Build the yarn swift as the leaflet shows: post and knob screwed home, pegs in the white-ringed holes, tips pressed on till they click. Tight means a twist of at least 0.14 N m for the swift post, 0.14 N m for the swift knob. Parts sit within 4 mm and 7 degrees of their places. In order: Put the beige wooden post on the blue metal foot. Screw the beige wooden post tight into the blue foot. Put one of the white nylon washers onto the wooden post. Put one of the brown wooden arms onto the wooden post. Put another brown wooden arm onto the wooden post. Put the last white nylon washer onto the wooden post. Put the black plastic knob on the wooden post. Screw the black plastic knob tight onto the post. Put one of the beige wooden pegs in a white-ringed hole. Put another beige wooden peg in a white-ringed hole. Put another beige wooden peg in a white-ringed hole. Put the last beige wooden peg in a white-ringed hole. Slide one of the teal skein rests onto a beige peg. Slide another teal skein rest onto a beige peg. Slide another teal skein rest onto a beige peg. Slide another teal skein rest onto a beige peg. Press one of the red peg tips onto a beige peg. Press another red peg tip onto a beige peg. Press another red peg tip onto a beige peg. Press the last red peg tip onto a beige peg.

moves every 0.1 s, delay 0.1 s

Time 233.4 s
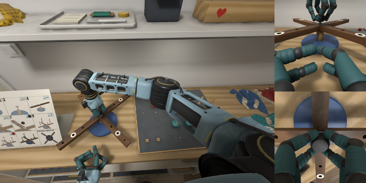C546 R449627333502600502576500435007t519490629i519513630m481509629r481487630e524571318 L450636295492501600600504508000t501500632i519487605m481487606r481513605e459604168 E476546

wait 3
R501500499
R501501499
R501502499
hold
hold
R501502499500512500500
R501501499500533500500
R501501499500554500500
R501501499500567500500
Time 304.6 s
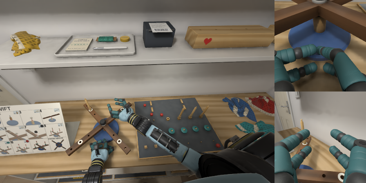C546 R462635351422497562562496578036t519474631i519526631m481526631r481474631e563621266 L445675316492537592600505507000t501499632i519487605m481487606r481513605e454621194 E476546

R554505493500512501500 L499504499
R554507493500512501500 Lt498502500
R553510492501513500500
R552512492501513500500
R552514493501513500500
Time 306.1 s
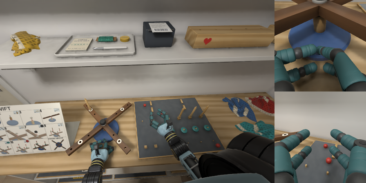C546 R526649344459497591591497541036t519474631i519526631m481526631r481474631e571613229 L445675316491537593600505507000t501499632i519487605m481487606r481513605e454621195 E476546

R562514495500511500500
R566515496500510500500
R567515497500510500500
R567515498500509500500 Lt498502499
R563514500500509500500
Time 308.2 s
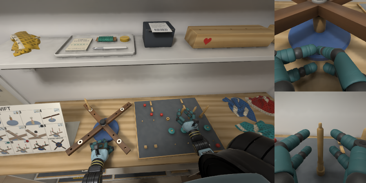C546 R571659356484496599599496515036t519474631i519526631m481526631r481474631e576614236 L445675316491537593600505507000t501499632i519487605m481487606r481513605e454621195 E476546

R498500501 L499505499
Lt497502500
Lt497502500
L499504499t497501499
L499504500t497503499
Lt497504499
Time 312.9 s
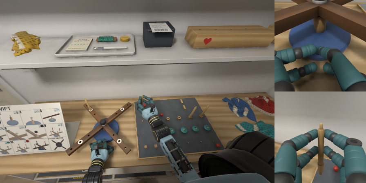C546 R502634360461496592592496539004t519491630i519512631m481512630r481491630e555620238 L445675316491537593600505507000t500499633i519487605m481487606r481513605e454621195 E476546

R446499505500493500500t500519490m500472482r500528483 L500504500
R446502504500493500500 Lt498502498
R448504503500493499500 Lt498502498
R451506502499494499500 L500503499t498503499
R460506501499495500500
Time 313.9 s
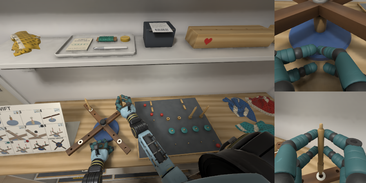C546 R472636362449496586586496551004t519491630i519512631m481511630r481490630e540622249 L445675316491537592600505507000t502501632i519487605m481487606r481513605e455621194 E476546

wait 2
Lt496503500
hold
R501501500 Lt496502500
Lt497500499
hold
L500504500t497501499
R500500500 L500503499
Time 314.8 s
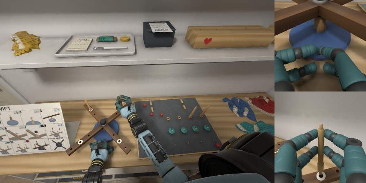C546 R472636362449496586586496551004t519491630i519512631m481511630r481490630e540622249 L445675316491537593600505507000t501500632i519487605m481487606r481513605e454621194 E476546

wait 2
L500504499t497501499
R500501500
R500503500
R500504501
R500505501
R500505500
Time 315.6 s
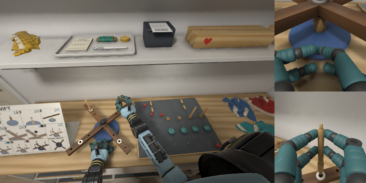C546 R472637362449496586586496551004t519491630i519512631m481511630r481490630e540622249 L445675316491537592600505507000t501500632i519487605m481487606r481513605e454621194 E476546

R500506500
R500507500 Lt496501500
R500507500 Lt496501500
R500507500t500518491i500469481m500472482 Lt497501499
R499507500
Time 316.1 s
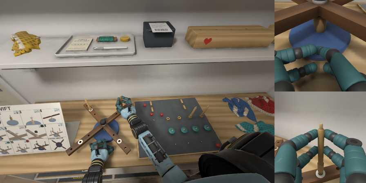C546 R472639363449496586586496551004t519491630i519512631m481511630r481490630e540623250 L445675316491537593600505507000t500499633i519487605m481487606r481513605e454621194 E476546

R499507500 L500504500t498498497
R499508500e496499500 Lt497503499
R500508500 L499503499
R500507500 Lt497502499
hold
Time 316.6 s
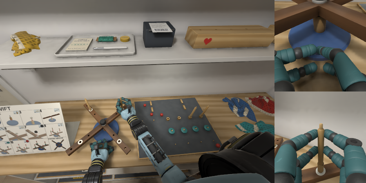C546 R472642362449496586586496551004t519491630i519512631m481511630r481490630e539622250 L445675316491537592600505507000t501500632i519487605m481487606r481513605e454621194 E476546

hold
L500504499
Lt497501499
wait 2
Rt500509496i500483492m500485492r500515493
Rt500501500i500501500m500499500r500499500
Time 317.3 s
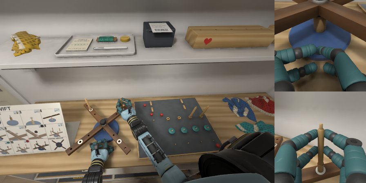C546 R472643362449496586586496551004t519491630i519512631m481511630r481490630e539622250 L445675316491537592600505507000t501500632i519487605m481487606r481513605e454621194 E476546

Rt500498500i500502500m500502500r500498500
Rt500496500i500504500m500504500r500496500
Rt500488500i500509500m500510500r500490500
Rt500484500i500514499m500515500r500485500 Lt497501499
Rt500488500i500510499m500510500r500488500
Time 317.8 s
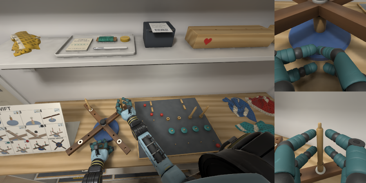C546 R472643362449496586586496551019t519483631i519518631m481518630r481484631e539622250 L445675316491537592600505507000t501500632i519487605m481487606r481513605e454621194 E476546

Ri500505500m500505500r500493500
hold
hold
hold
hold
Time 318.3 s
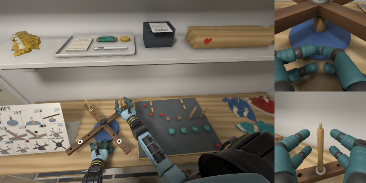C546 R472643362449496586586496551036t519474631i519526631m481526631r481474631e539622250 L445675316491537592600505507000t501500632i519487605m481487606r481513605e454621194 E476546

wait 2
Lt497500499
R501500497
R502499493
R507498486
R512497478
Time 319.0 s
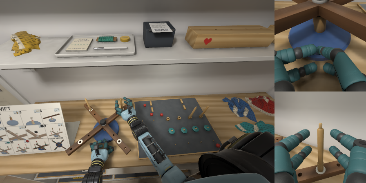C546 R472643362449496586586496551036t519474631i519526631m481526631r481474631e540622250 L445675316492537592600505507000t501499632i519487605m481487606r481513605e454621194 E476546

R520496475500501500500
R528498476500503500500
R536500480500505500500
R543503483500506500500 Lt497501499
R549506486500507500500
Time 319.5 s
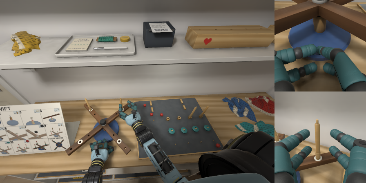C546 R480642354451497587587496549036t519474631i519526631m481526631r481474631e545621240 L445675316492537593600505507000t501499632i519487605m481487606r481513605e454621194 E476546

R553507488500507500500
R555509489501508500500
R557509490501508500500
R558510490501508500500
R557511492500508500500
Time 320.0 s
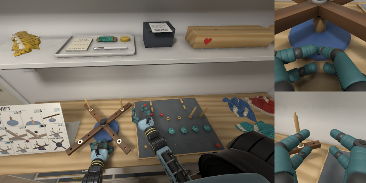C546 R498644349458497591591496542036t519474631i519526631m481526631r481474631e554618231 L445675316492537593600505507000t501500632i519487605m481487606r481513605e454621195 E476546

R556511493500507500500e515491486
R555511494500507500500
R554510495500507500500
R554510495500508500500
R554510496500508500500
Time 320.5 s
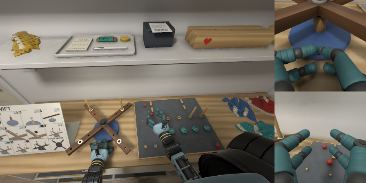C546 R523649346467497594594496533036t519474631i519526631m481526631r481474631e561615226 L445675316491537593600505507000t501499632i519487605m481487606r481513605e454621195 E476546

R554511496501508500500
R554511496500508500500
R553511496500508500500
R553510497500507500500
R553511497500507500500
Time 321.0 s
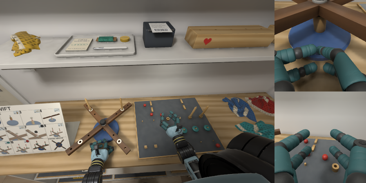C546 R544653344477497597597497523036t519474631i519526631m481526631r481474631e566612224 L445675316491537592600505507000t501499632i519487605m481487606r481513605e454621195 E476546

R553510498500507500500
R554509498500507500500
R556508499500507500500
R561507500500506500500
R564506502500506500500
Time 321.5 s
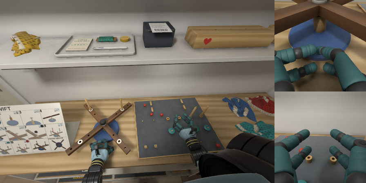C546 R565657343485497599599497515036t519474631i519526631m481526631r481474631e572611225 L445675316491537592600505507000t501499632i519487605m481487606r481513605e454621195 E476546

R564505504500505500500e520497513
R556503508500505500500
R543502513500505499500
R528502521 Lt497502500
R515501530 L499504499
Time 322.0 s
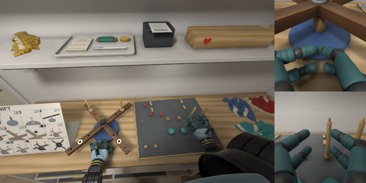C547 R593659344491496600600497509036t519474631i519526631m481526631r481474631e584610229 L449676315492537592600505507000t501499632i519487605m481487606r481513605e458621194 E476546

R505501532
R499500529
R497500521 Lt498503500
hold
hold
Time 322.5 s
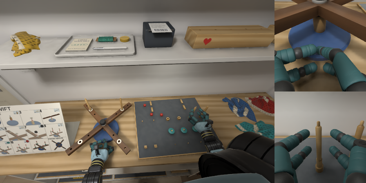C547 R597660354493496600600496507036t519474631i519526631m481526631r481474631e585613238 L449675315492537593600505507000t501499632i519487605m481487606r481513605e458621194 E476546

Lt498503499
hold
hold
Lt497501499
L499504499t497503500
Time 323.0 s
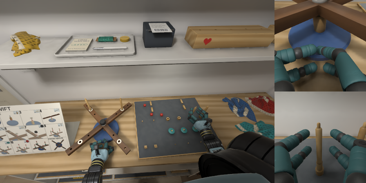C547 R597660356493497600600496507036t519474631i519526631m481526631r481474631e586613238 L449676315492537592600505507000t502500632i519487605m481487606r481513605e458621194 E476546

hold
R498499499
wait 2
R498500500 Lt497503501
hold
Lt497502500
Lt497502500
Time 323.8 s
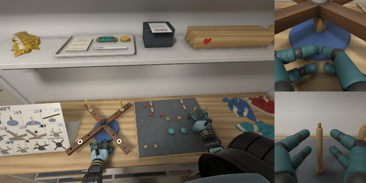C547 R596660356493497600600496506036t519474631i519526631m481526631r481474631e585613238 L449676315492537593600505507000t501500632i519487605m481487606r481513605e458621194 E476546

hold
R498499502
R498499503
Lt497503500
L499504499t497503500
Lt497504500
Lt498503499
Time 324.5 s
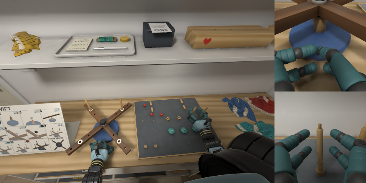C546 R596660357493497600600496506036t519474631i519526631m481526631r481474631e585613239 L449675315492537593600505507000t500498633i519487605m481487606r481513605e458621194 E476546

Lt498504499
L500504500t498505499
Rt500504501i500495500m500496501r500504501 Lt498507500
Lt498504499
Rt500505500i500495500m500496500r500504500
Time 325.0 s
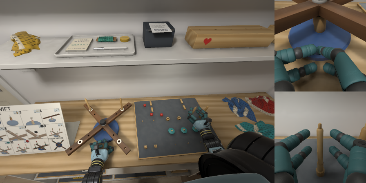C547 R596660357493497600600496507035t519474631i519525631m481525631r481475631e585613239 L449676315492537592600505507000t501500632i519487605m481487606r481513605e458621194 E476546

Rt500506500i500495500m500495500r500506500 Lt498502499
Rt500506500i500495500m500494500r500506500 L500503499t497505501
Rt500505500i500495500 L499504499t497506501
Rt500506500i500495500m500495500r500506500
Rt500506500i500495500m500495500r500506500 Lt497505501
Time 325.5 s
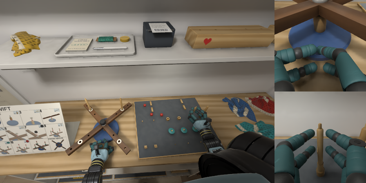C547 R596660357493497600600496507018t519483631i519518631m481518631r481482631e585613239 L449676315491537592600505507000t502500632i519487605m481487606r481513605e459621194 E476546

R499500500t500506500i500495500m500495500r500506500
Rt500506500i500495500m500495500r500506500 Lt496504501
Rt500501500i500499500m500495500r500506500 Lt496503501
Rt500505498i500492497m500493497r500507497 Lt497501500
Rt500513493i500480490m500481490r500518490
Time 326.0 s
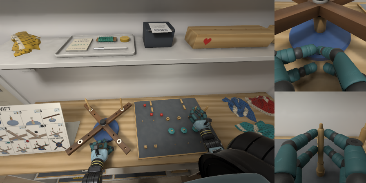C546 R596660357493497600600496507009t519489632i519514632m481513632r481488632e585613239 L449675315491537593600505507000t501500633i519487605m481487606r481513605e458621194 E476546

Rt500520489i500470482m500471483r500528482 L500505500t497503499
Rt500520489i500468481m500470482r500530481 Lt497504500
Ri500469481 L499504500t497504500
Rm500470482 L499504500t497504499
Lt498505499
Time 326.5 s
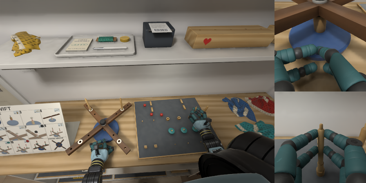C546 R596660357493497600600496506005t519491630i519512631m481512631r481490631e585613239 L449675315492537593600505507000t500498633i519487605m481487606r481513605e458621194 E476546

hold
hold
R499495500 L500500499t498506499
R499489500 L500496499t498504499
R499480500 L500495496
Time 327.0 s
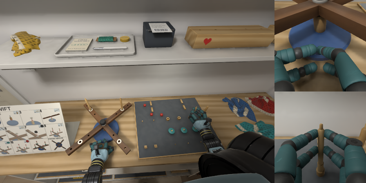C547 R596659357493497600600496506005t519491630i519512631m481512631r481490631e585613239 L449676315492538592600505507000t502501632i519487605m481487606r481513605e458621194 E476546

R498472500500499500500 L500493493t498500499
R493471498501496500500 L501493485t499497499
R486473497501493500500 L501491478t499496500
R475477495501491500500 L500488471503500500500
R464481493500490501500 L498485467506501500500
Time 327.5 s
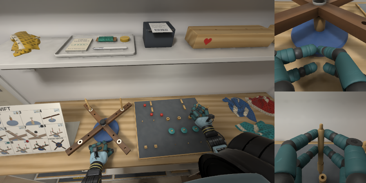C546 R589650357489497599599496511005t519491630i519512631m481512631r481490631e584610235 L445673311491538592600505507000t501501632i519487605m481487606r481513605e455620190 E476546

R452483491500489501500 L496482464510501500500
R443485489500489500500 L495481463512502500500
R436488488500488500500 L494479463513502500500
R433489488501488500500 L493477464513502500500
R433490488501488500500 L493474467514501500500
